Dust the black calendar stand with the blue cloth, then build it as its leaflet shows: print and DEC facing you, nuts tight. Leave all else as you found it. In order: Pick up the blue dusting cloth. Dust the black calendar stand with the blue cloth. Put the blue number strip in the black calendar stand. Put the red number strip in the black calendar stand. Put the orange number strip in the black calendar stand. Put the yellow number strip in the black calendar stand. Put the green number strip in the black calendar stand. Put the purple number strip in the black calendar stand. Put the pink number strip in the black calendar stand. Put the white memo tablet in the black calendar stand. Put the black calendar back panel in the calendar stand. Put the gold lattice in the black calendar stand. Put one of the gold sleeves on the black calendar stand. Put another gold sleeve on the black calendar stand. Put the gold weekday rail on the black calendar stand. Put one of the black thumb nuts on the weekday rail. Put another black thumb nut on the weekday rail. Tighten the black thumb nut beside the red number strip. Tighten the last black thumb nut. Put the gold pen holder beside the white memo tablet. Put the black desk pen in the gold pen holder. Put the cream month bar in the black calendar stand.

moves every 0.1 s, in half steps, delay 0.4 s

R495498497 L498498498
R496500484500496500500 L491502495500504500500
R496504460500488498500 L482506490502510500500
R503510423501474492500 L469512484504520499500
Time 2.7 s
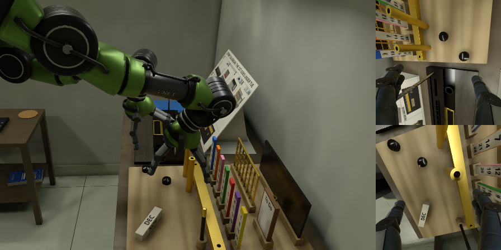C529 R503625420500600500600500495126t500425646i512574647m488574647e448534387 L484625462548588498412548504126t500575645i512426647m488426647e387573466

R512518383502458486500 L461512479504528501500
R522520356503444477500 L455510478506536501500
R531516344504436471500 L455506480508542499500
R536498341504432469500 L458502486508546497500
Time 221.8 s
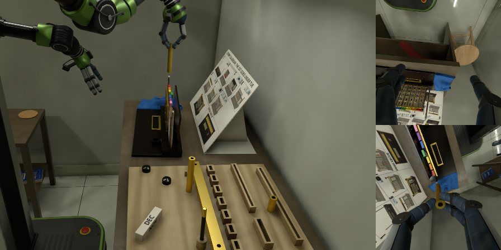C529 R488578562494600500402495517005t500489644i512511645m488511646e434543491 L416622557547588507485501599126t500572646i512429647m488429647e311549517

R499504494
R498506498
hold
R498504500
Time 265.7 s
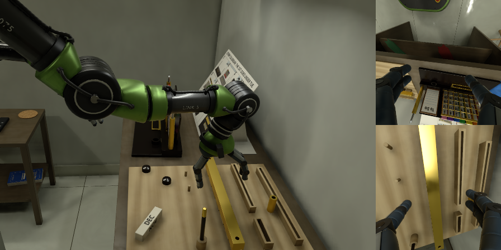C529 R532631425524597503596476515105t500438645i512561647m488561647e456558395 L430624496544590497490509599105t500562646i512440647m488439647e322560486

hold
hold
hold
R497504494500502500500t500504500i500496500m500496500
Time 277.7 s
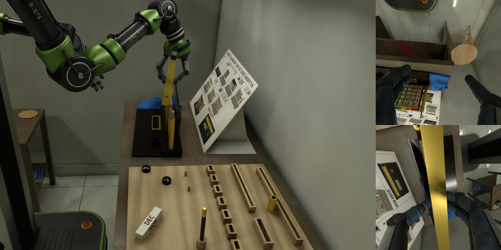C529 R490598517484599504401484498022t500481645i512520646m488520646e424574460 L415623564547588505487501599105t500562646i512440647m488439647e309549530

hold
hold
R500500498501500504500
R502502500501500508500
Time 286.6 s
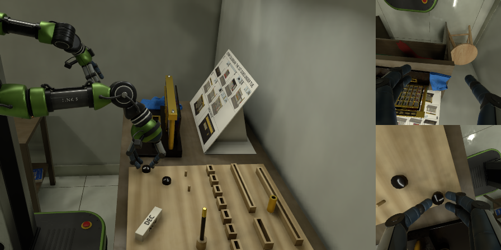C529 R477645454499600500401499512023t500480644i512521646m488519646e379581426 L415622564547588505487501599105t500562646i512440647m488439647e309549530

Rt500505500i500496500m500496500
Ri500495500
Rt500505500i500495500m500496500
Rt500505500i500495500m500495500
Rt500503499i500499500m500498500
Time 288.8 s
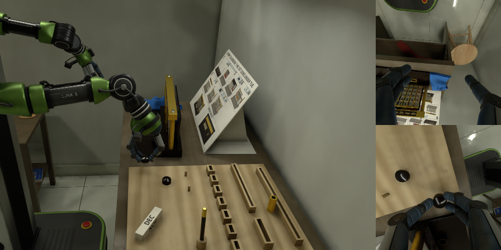C529 R476637457501600500400501510019t500482645i512518646m488519646e379580425 L415622564547588505487501599105t500562646i512440647m488439647e309549530

R491426653502474500500
R501428653501470504500
R512432654501464506500
R520434655499458508500
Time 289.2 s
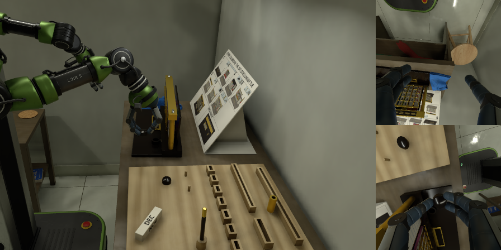C529 R472624477503600500400503499019t500482645i512518646m488519646e386581425 L415622564547588505487501599105t500562646i512440647m488439647e309549530

R526438654497454508500
R530446655499456504500
R534454657500460502500
R536464658502466500500
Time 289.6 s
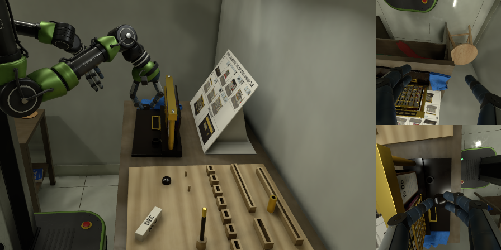C529 R472612504502600500402502480019t500482645i512518646m488519646e403582440 L415622564547588505487501599105t500562646i512440647m488439647e309549531

R537468660502472500500
R536474658502474500500
R535478651504478497500
R529492623504482497500
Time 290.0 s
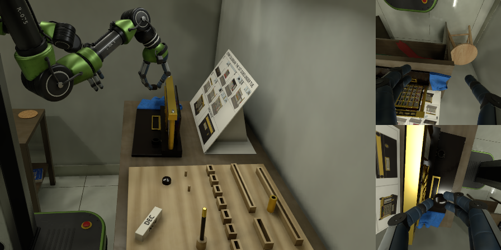C529 R477605526499600498408498460019t500482645i512518646m488519646e412578455 L415622564547588505487501599105t500562646i512440647m488439647e309549531

R521506592504488497500
R511512551
R505508523502496500500
hold
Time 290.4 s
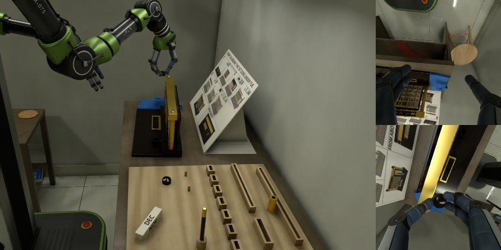C529 R482600551499600498415498447019t500482645i512518646m488519646e423569473 L415623564547588505487501599105t500562646i512440647m488439647e309549531

hold
R500500498502500500500
hold
R499500496
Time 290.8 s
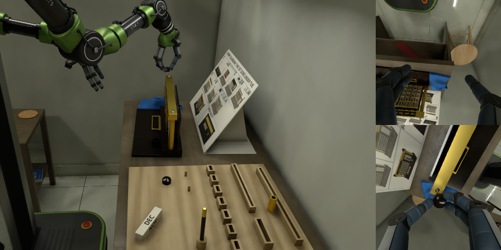C529 R485601563500600499418499442019t500482645i512518646m488519646e426563481 L415623565547588505487501599105t500562646i512440647m488439647e309549531

R501500494
R505502491
R507504489
R508506487
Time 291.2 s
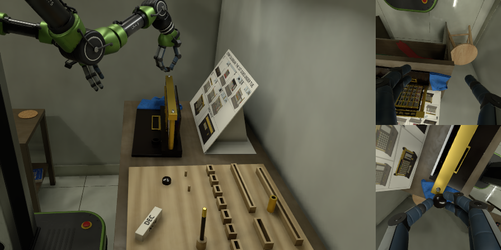C529 R485602563500600499419499442019t500482645i512518646m488519646e426563481 L415623564547588505487501599105t500562646i512440647m488439647e309549531

R508506487
R510504486
R509504489
R505504491
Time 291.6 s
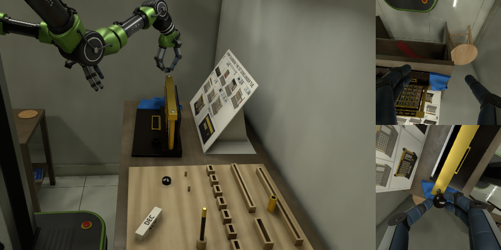C529 R486602562500600500419500442019t500482645i512518646m488519646e427563481 L415623564547588505487501599105t500562646i512440647m488439647e309549531

R501504494
R499504496
R498504498
R498504498
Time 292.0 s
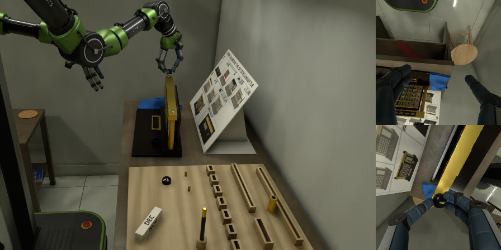C529 R488603561500600500419500442019t500482645i512518646m488519646e427564480 L415623564547588505487501599105t500562646i512440647m488439647e309549531

R498504498
hold
R499504496
hold
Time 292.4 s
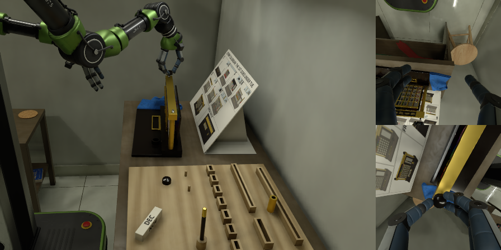C529 R488604560500600500419500442019t500482645i512518646m488519646e427564479 L415623564547588505487501599105t500562646i512440647m488439647e309549530

R500504498
hold
R498504498t500508498m500490497
hold
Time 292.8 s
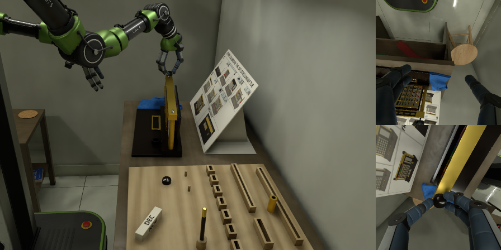C529 R488605560500600500419499442019t500482645i512518646m488519646e427564479 L415623564547588505487501599105t500562646i512440647m488439647e309549531

R498504498
hold
R500506498
R500498498
hold
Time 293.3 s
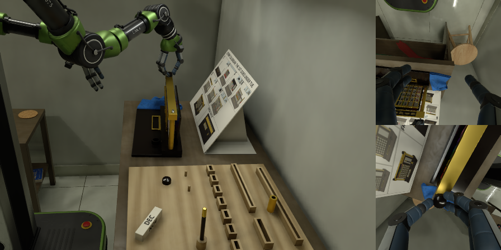C529 R488605560500600500419500442019t500482645i512518646m488519646e427564479 L415622564547588505487501599105t500562646i512440647m488439647e309549530

hold
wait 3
R500500500500520500500t500512496i500490497m500489496
R500498498500546500500t500519491i500484494m500483493
R500498498500580500500t500522489i500482493m500480492
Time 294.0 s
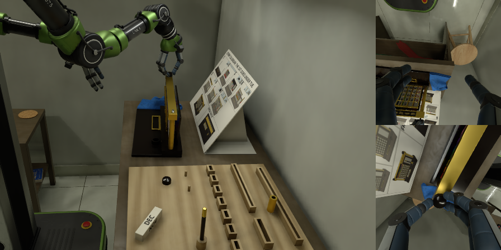C529 R488605560500600500419500442019t500482645i512518646m488519646e427564479 L415623564547588505487501599105t500562646i512440647m488439647e309549530

R499498496500608500500t500522490
R497498496500628500500t500522490i500481493m500479492
R497498496500636498500t500523489i500480492m500478491
R495498497500640498500
R495498497498640498500
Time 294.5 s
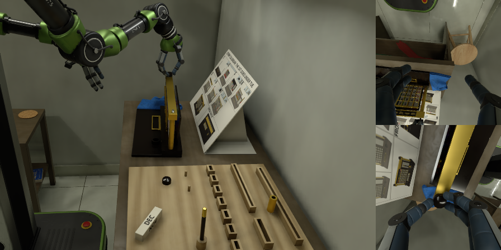C529 R488605560499600500409499458018t500483644i512517646m488519646e427563481 L415622564547588505487501599105t500562646i512440647m488439647e309549530

R496500499498640498500
R496500499498634498500
R496500499498600498500
hold
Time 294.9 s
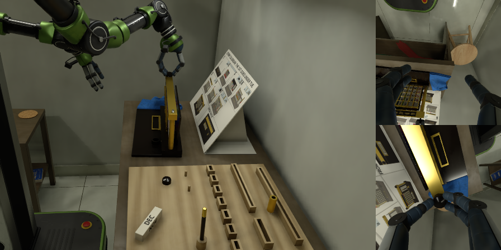C529 R488605560499600501403499526017t500483644i512517646m488518646e429556489 L415623564547588505487501599105t500562646i512440647m488439647e309549531

hold
hold
hold
hold
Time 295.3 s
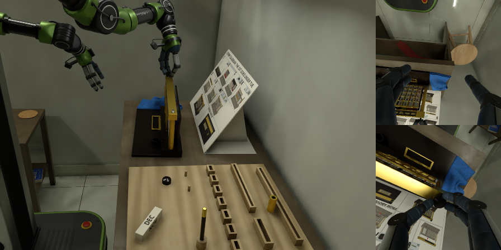C529 R488605559500600501444500583017t500483644i512516646m488518646e435542499 L415622564547588505487501599105t500562646i512440647m488439647e309549531

R500498498500500500500
hold
hold
hold
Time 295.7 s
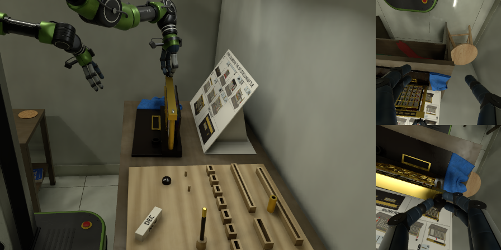C529 R487605559500600500453501588017t500483644i512516646m488518646e436539501 L415622564547588505487501599105t500562646i512440647m488439647e309549530

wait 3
Rt500523490i500482493m500480491
Rt500522491i500483493m500481492
Rt500511496i500492497m500490497
Rt500500499i500500501m500500501
Rt500499500i500502500m500502500
Rt500498500i500502500m500503500
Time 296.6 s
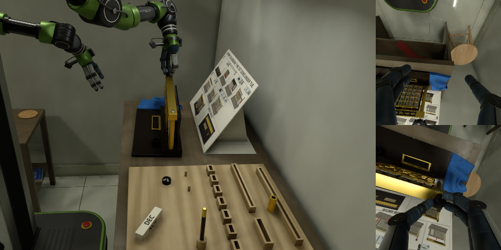C529 R487605559500600499453501588019t500482645i512517646m488518646e436539501 L415623565547588505487501599105t500562646i512440647m488439647e309549531

Rt500497500i500503499m500503499
Rm500503500
Ri500502500
Rm500501500
R499482496t500499500i500502500
R502456498502502502500t500498500i500502500m500501500
R535444487508504503500
R581452474519508505500t500498501
R625472454527514506500i500501501
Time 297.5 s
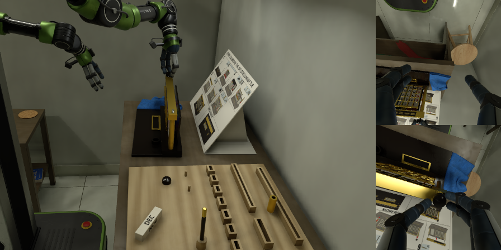C529 R488605559500600499453501588027t500478645i512521646m488523646e436539501 L415623565547588505487501599105t500562646i512440647m488439647e309549531

R651490438533518507500
R656504419537522505500
R648516400539524505500
R616524375539528503500
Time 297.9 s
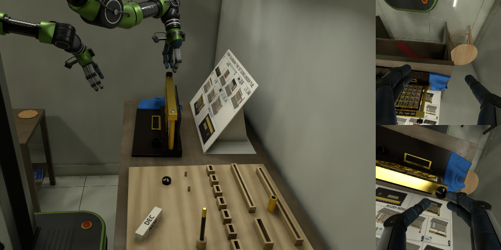C529 R492599558499600503454497589030t500476645i512523646m488523646e438539499 L415623565547588505487501599105t500562646i512440647m488439647e309549531

R576530352536532501500
R531532334535536501500
R494532325530536500500
R467530323526536500500
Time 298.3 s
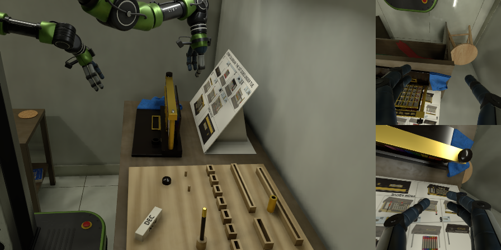C529 R518599546497597524466476591031t500475646i512524647m488523646e453541486 L416623565547588505487501599105t500562646i512440647m488439647e309549531

R451528325524538501500
R449524325522540501500
R451522323524544499500
R453524325524548499500
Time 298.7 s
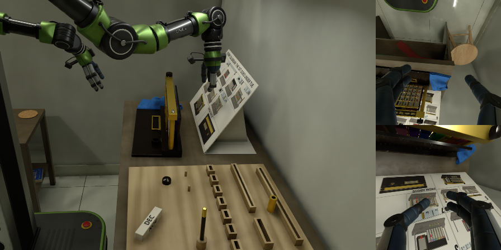C529 R525603525501592540481461590031t500475646i512524647m488523646e450556470 L415623564547588505487501599105t500562646i512440647m488439647e309549530

R449528325524554497500
R437540339518558497500
R417556358510564497500
R392572394500564498500
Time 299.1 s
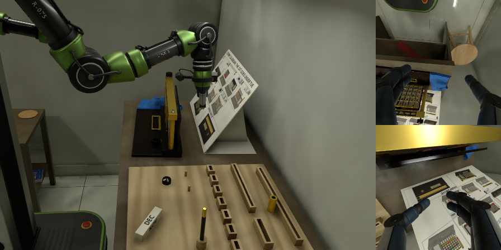C529 R518608498512585551500449586031t500475646i512524647m488523646e435572450 L415622564547588505487501599105t500562646i512440647m488439647e309549530

R371584433492562501500
R360586483486558504500
R361582530483554506500
R373566576485548506500
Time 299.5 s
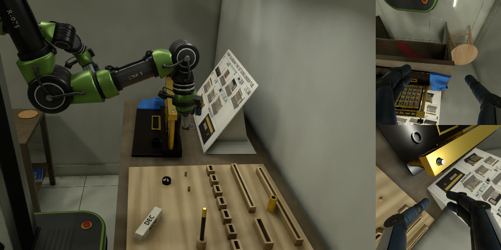C529 R510613472529579554524440576031t500475646i512524647m488523646e416580437 L415622564547588505487501599105t500562646i512440647m488439647e309549530

R391546612489540506500
R416526633494532503500
R439508638498524500500
R461500611500516500500
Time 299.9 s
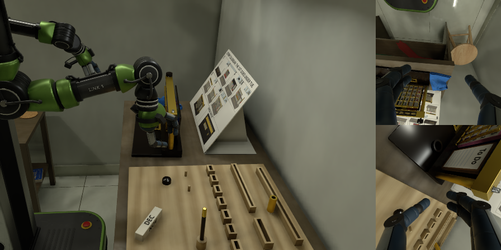C529 R490627465543582537549444567031t500475646i512524647m488523646e393582432 L415622564547588505487501599105t500562646i512440647m488439647e309549530

R480496572
hold
hold
R498498502
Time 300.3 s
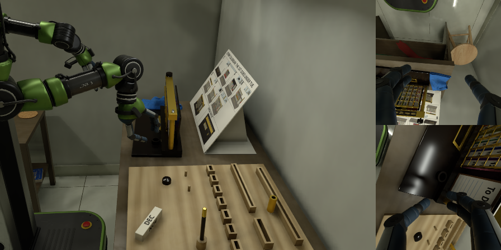C529 R475632483548584523562448559031t500475646i512524647m488523646e391582429 L415622564547588506487501599105t500562646i512440647m488439647e309549531

hold
hold
R500496500 L500496500
R500484500e500486500 L500484500e500486500
